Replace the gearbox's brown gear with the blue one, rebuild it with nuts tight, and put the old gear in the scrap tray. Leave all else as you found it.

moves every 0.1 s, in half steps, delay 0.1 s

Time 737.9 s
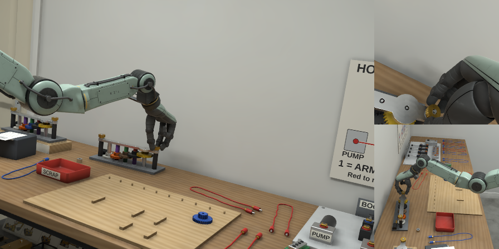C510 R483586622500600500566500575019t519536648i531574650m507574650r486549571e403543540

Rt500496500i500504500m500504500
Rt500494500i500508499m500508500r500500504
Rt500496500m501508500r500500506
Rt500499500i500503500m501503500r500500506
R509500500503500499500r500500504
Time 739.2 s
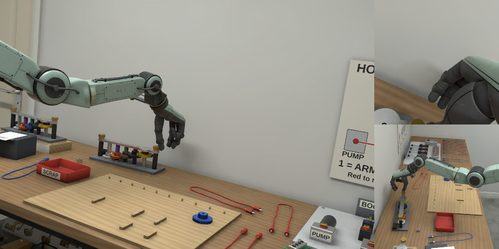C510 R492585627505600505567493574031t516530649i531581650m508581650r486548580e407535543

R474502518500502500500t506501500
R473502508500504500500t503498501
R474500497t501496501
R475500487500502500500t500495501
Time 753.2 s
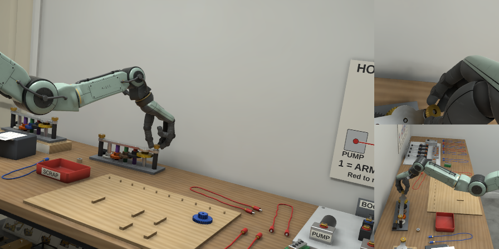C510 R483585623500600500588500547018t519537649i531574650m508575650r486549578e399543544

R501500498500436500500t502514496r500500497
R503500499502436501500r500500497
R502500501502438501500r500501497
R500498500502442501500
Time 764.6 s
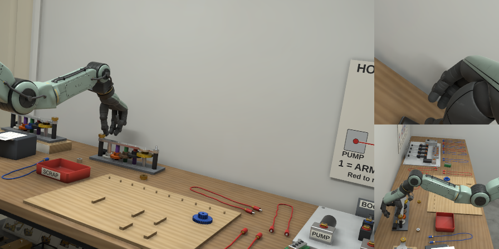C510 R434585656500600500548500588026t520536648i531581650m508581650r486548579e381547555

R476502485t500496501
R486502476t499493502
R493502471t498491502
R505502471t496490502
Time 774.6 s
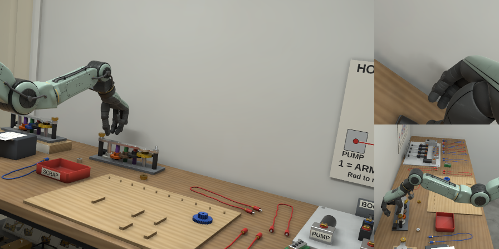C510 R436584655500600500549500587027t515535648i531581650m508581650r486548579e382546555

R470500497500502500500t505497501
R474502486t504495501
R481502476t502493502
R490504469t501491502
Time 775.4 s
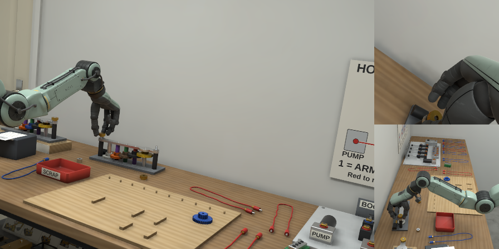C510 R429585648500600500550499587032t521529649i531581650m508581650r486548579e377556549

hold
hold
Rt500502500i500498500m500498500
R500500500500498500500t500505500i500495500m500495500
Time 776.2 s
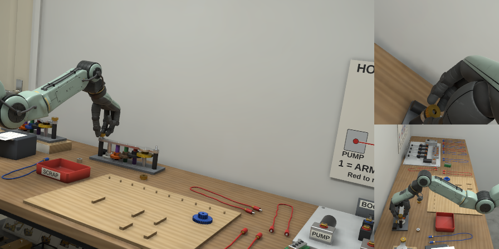C510 R429585646500600500548500588020t520536649i531575650m508575650r486548579e377557548

R500500500500478500500t500503499i499499500m500498499
R500500500500468500500t500508498i499498499m500497498r500500499
R501500498500452500500t501514497i499497498m500496497r500500496
R501500498500436500500t501515496i499494498m500494497
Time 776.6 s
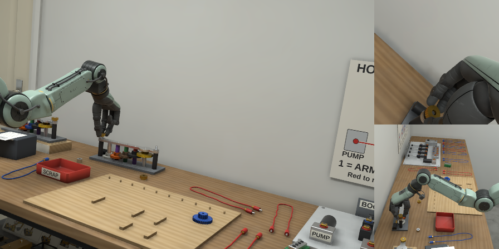C510 R429585647500600500532500595018t520536649i531573650m508573650r486548579e380555548

R501500498499432502500r500500496
R500500500501434503500m499493497r500500497
R502498501502438501500i499493498r500500497
R500498500500448500500r500501497
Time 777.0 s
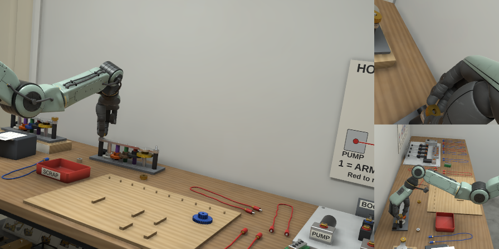C510 R430585646501600500483500599016t520538649i531573650m508573650r487548574e389546551

R500498500499458502500
R502500501499462502500r500501497
R502496501502474501500
R500492500502490501500r500501497
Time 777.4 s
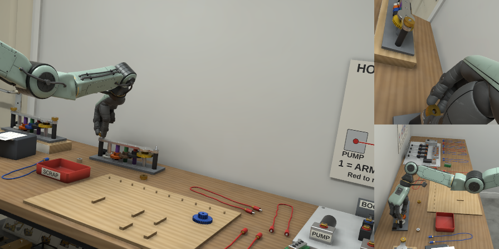C510 R430585646500600500449501586015t520538649i531573650m508573650r486549571e396531556

R500492500
Rt500509498i499495499m500496499r500502498
hold
hold
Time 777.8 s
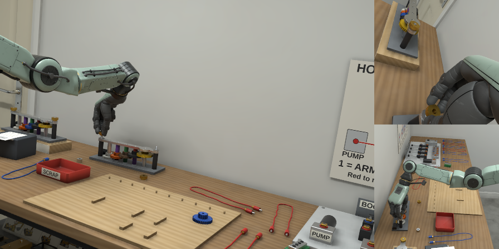C510 R430584646500600500446500584016t520538649i531573650m508573650r486551568e397529557

R500498500i499495498m500495498
R501478498
R505460491500504500500
R515468469500510500500
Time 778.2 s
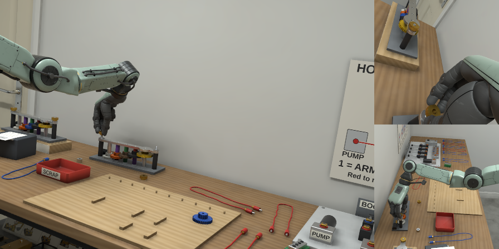C510 R430582646500600500446500584016t520538649i531573650m508573650r486552567e397529556

R525488445500516500500
R533500431500520500500t500511497i499494499m500494498
R541516422499522502500t500513496i499494498
R543532414497524501500i499493498
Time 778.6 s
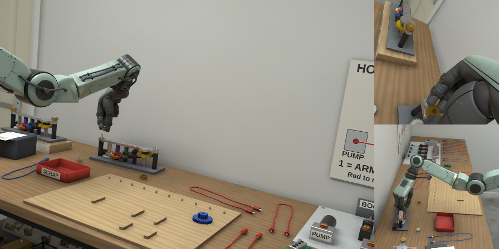C510 R435577636501600501456500590016t520538649i531573650m508573650r486552567e397541549

R544546412497526501500
R540558419499528502500m500493497
R535574432499528502500
R527580446498524499500
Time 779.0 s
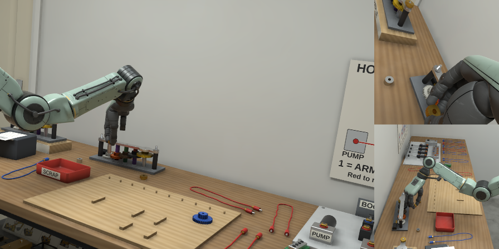C510 R444587617500600500475500597015t519539649i532573650m508573650r486552567e396555535

R516574467498520499500
R507562483500516500500
R501544494501510498500
R501526498
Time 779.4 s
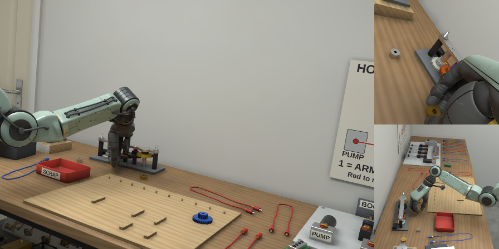C510 R448603609499600500490500600015t519538649i532573650m508573650r486552567e391564527

R500512500
hold
hold
Rt501512497i498494498m500494497
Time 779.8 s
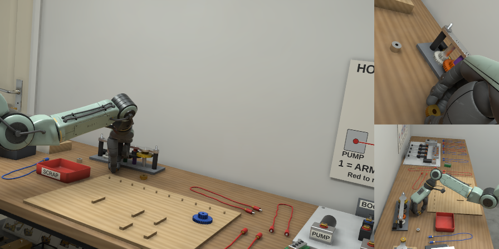C510 R449607609500600500492500600015t519538649i532573650m508573650r486552567e390565526

Rt501506499i499497499m500497499
Rt499500500i501500500m500500501
Rt500500499i500501500m500501500
Rt500500499i500501500
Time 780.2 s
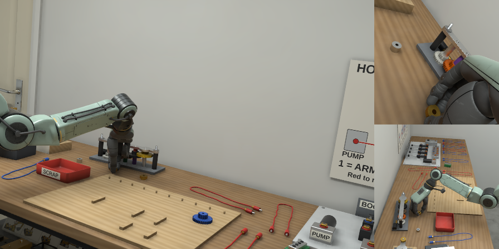C510 R449607609500600500492500600017t519537649i532573650m508573651r486552567e390565526

Rt500499500i500501500m500501500
Ri500502500m500502500
Rt500495500i500506499m500506499r500499501
Rt500493500i499509500m500509499r500498506
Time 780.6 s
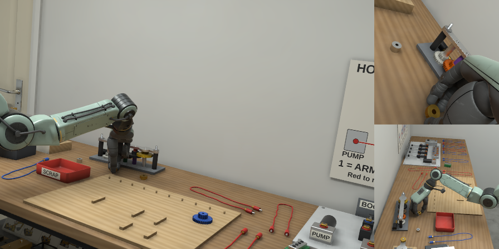C510 R449607609500600500492500600020t519536649i532575650m508575651r486552567e390565526

Rr500497508
Rr500497508
Rr500499506
Rr500500504
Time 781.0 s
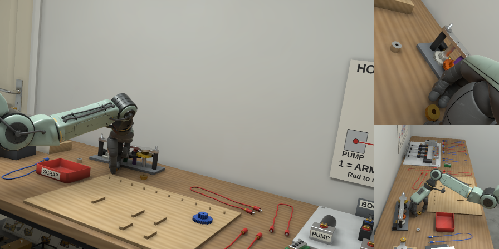C510 R449607609500600500492500600035t519529649i531584650m508584650r487548575e390565526

R500488500
R500470500r500500502
R503446504500508500500r500500501
R502426508499520502500
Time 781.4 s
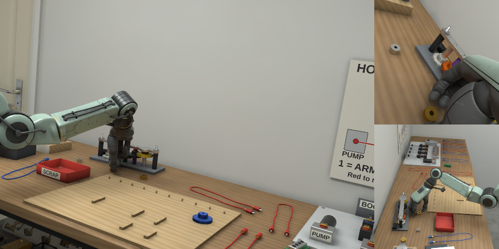C510 R449604609501600500492500600036t519529649i531584650m508584650r487548579e391565526

R507420524499528502500
R515424543500532500500
R523436558498532499500
R528454570498532499500
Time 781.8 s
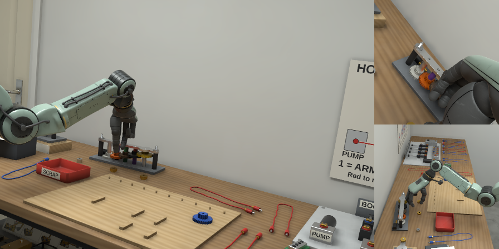C510 R451587614500600500512500599036t519529649i531584650m508584650r487548580e392561531

R529474573500530500500
R526492569501526498500
R518506551502520496500
R510514528502514496500
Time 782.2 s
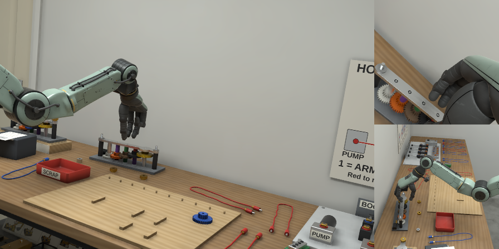C510 R457580630499600499534501594036t519529649i531584650m508584650r486548580e395550542

R505514512501508498500
hold
hold
R500506500
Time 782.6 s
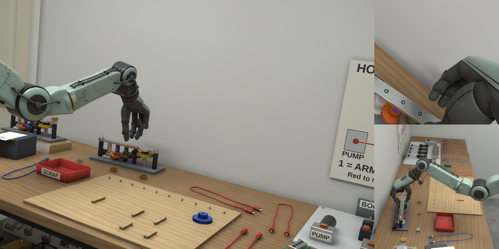C510 R458583634500600499541501591036t519529649i531584650m508584650r486548580e394548544

R500520500
R500534500
R502536501
R502528501
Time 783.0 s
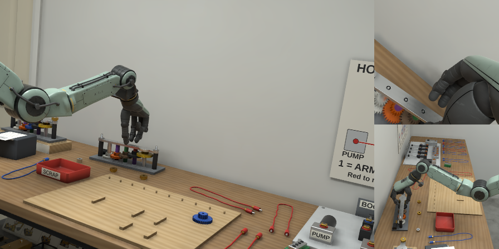C510 R458587634500600499540500591036t519529649i531584650m508584650r486548580e394550543

R500516500
R498504499
hold
hold
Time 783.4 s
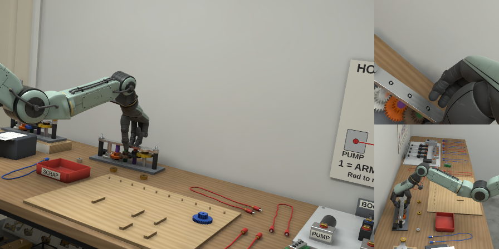C510 R458591634500600500541500591036t519529649i531584650m508584650r486548580e393550543

Rt501502500i500497500m500499500
Rt501505500i500494500m500495500
Rt500505500i500494500
Rt500505500i500494500m500495500
Rt500504500i500494500m500495500
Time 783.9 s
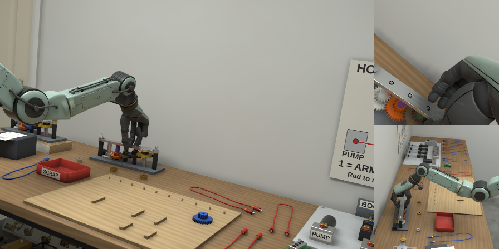C510 R458591634500600500541500591028t520533649i531579650m508580650r487548580e393550543

Rt500504500i500494500m500495500
Rt500499500i500499500m500495500
Rm500498500
Rt501511497i499493498m500497498r500500499
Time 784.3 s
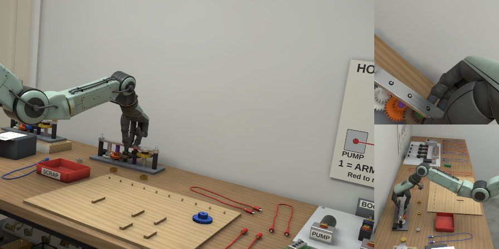C510 R458591634500600500541500591022t519534649i531575651m508575650r486548580e393550543

Rt502521494i498488497m500493497r500500496
R500498500t503528491i498485495m499490495
R500490500r500500496
R500482500m499489496r500500497
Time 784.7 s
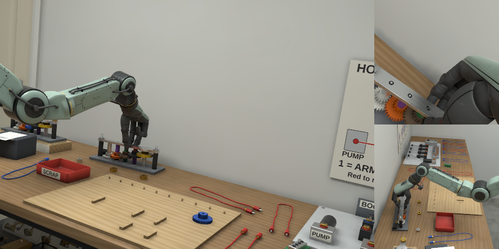C510 R458591634500600500541500591018t520536648i531574651m508574649r487548576e393550543

R500478500r500500497
R500476500r500501497
R500476500
R500476500r500501497
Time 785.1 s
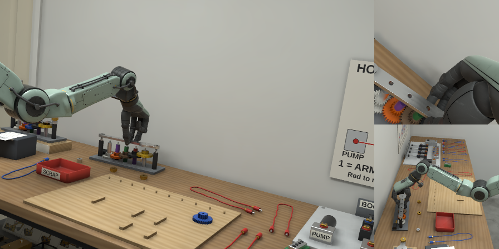C510 R458586634500600500541500591018t520536649i532573650m508574650r486549572e394550543

R499476497
R500474491m500490495r500501497
R504478472
R506486455
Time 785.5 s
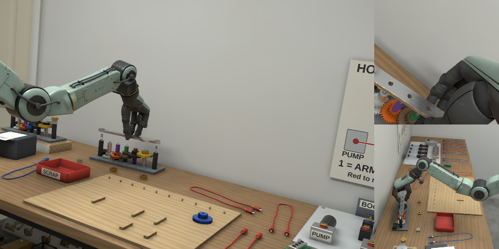C510 R458581633501600500541500591018t519536649i532573650m508574650r486550569e394549543

R509498439r500501499
R509508430
R510518428
R508526431
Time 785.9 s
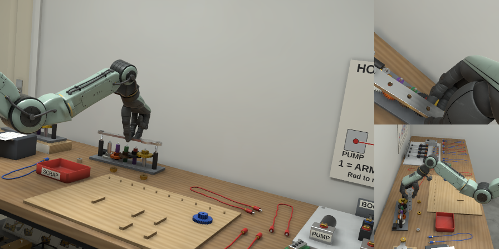C510 R460581619501600500541499591018t519536649i532573650m509574649r486551567e394555536

R507534438
R507538447
R505538462
R504534477
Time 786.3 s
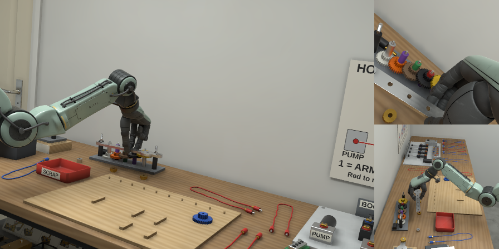C510 R462589606501600500541500591018t519536649i532573650m509574649r486551567e392563527

R501526489
R500518496
R501508498
hold
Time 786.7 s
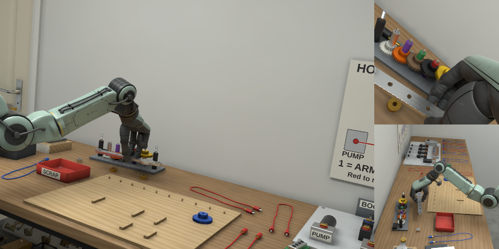C510 R462594603500600500540500591018t519536649i532573650m509574649r486551567e391565524

hold
hold
R499510502
R499522502
R498532499
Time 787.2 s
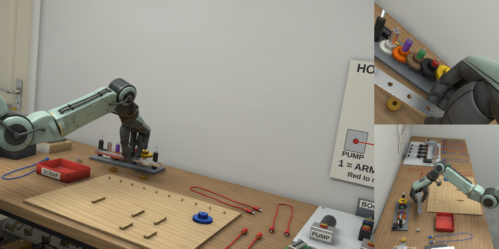C510 R463595603500600500541500591018t519536649i532573650m509574649r486551567e390566524

R498536499
R500530500
R500522500
R500516500
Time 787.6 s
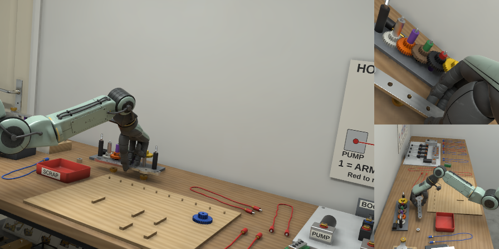C510 R462603604500600500541500591018t519536649i532573650m509574649r486551567e389567523

R500512500
hold
hold
hold
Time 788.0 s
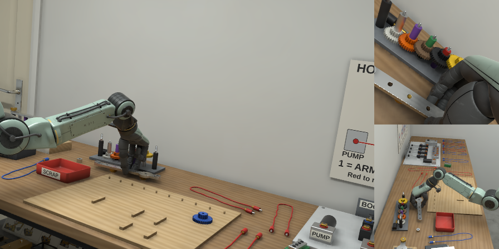C510 R462606604500600500540500591018t519536649i532573650m509574649r486551567e388568523

R501500498t502513497i498493498m499494498
Rt501500500i500499500m500499500
R498500499t500499500i500501500m500501500
hold
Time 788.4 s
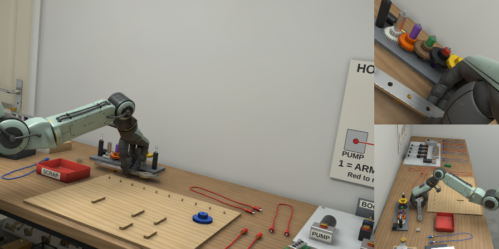C510 R463606603500600500540500591020t519535649i531574651m508574650r486551567e388568523

Rt500500499i500501500m500501500
Ri500501500m500501500
Rt500496500i500505500m500505500r500500501
R500500500t500493500i500509499m500507500r500498506
Rt500495500i499507499m500505500r500499506
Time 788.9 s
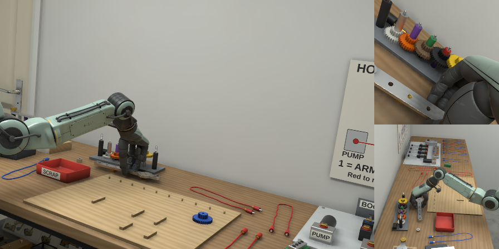C510 R462606603500600500541500591028t519532648i532578651m509579650r486551568e388568522

Rt500499500i499503500r500499507
Rr500499506
Rr500499505
R500488500t500501500r500499503
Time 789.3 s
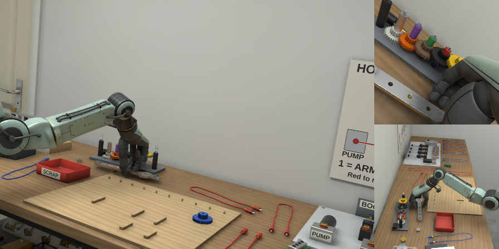C510 R462606603500600500541500591035t519529648i531583650m509582650r487549577e388568522

R500464500
R504438509r500500501
R512418525
R520416543
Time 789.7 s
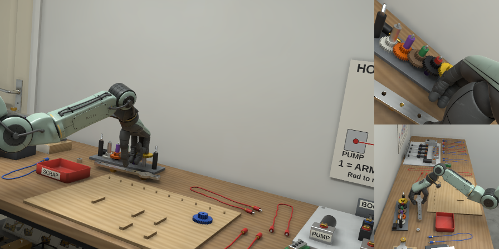C510 R463596605501600500541500591034t519529648i531583650m509582650r487548579e390566524

R529424564
R534442576
R536460577
R530482562
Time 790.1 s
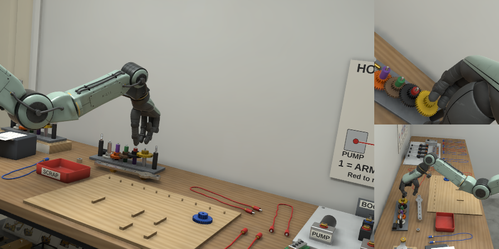C510 R470581619500600499540501591034t519530648i531583650m509582650r486549580e399552535

R518500542
R507510520
R503506506
hold
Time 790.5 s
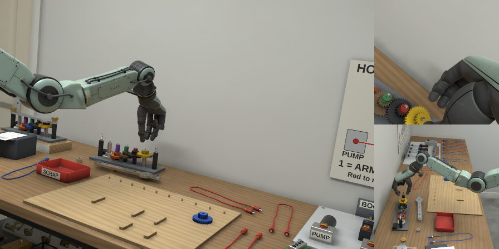C510 R473581627500600499540501591034t519530648i531583650m509582650r486549580e403541542

hold
hold
R498516499
R499532497502500501500
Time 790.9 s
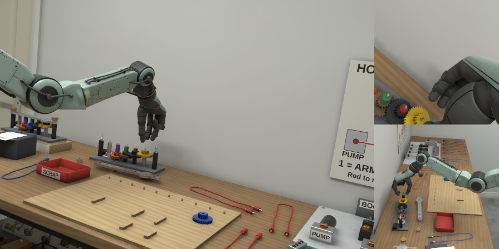C510 R473581627500600500541500591034t519530648i531583650m509582650r486549580e403541542

R499542497
R501544498
R500536500
R500522500
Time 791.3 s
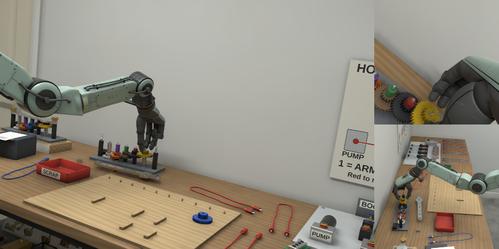C510 R473590627500600500540500591034t519530648i531583650m509582650r486549580e402544540

R500510500
hold
hold
Rt500501500i500497500m499498500
Rt500504500i500494500m499495500
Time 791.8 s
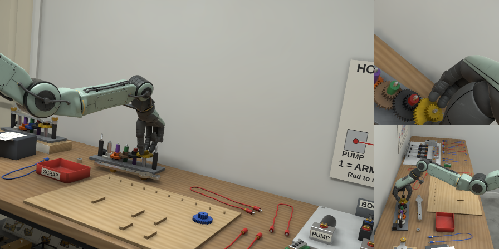C510 R473592627500600500540500591034t519530648i531583650m509582650r486549580e402544540

Rt500504500i500494499m500495500
Rt500504500i500493499m500495500
Rt500504500i500494500m500495500
Rm500495500
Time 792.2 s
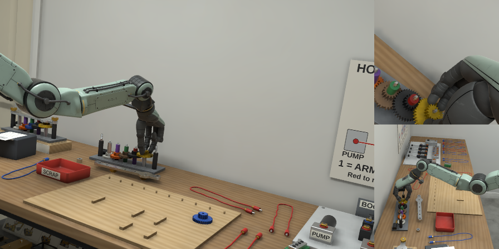C510 R473592627500600500541500591022t520534648i531574650m508576650r486549580e402544540

Rt500504500i500496500m500495500
Rt500504500i500500499m500495500
Rt500501500i500498500m500499500
Rt500506498i499496499m500498498r500500498
Rt501510497i499493498m500496497r500500496
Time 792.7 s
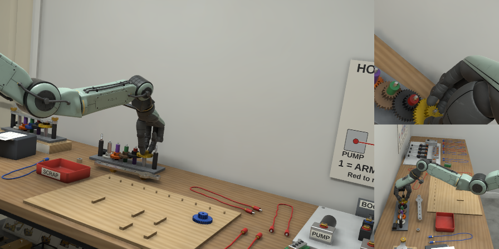C510 R473592627500600500541500591016t520537649i531572650m508572651r486549580e402544540

Rt501508498i499495498m500496498
R500496500t501508498i499495499m500496499r500500497
R500480500r500500497
R500458500r500500497
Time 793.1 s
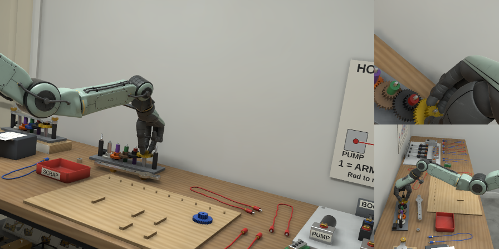C510 R473592627500600500541500591015t520538648i531571650m508571650r487549576e402544540

R501438498i499494498r500501497
R503432490t501509498m500496498r500501497
R520450459m500495498r500501497
R538476427t501511497i499494498r500501497
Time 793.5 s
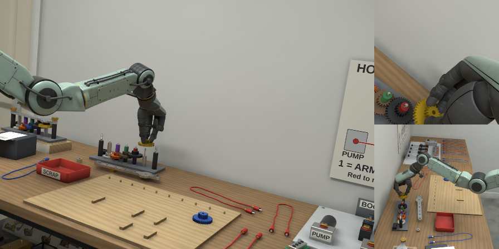C510 R474580626500600501541499591014t520537648i531571650m508571650r486550572e403542541

R548500412t501513497m499494498r500501497
R549514411m499495498r500501498
R546524411r500501499
R544532415
